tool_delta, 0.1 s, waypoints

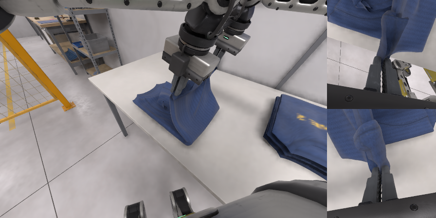R 198 189 436, -12 97 22, -72 -24 65, 4. L 37 188 260, -18 97 16, 71 24 -66, 5. Base. Head -14 46. Camera 404, 0 72 70, 100 0 0

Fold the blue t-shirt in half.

R499498500500500500496 L501500500500500501495 B500500500 E500499
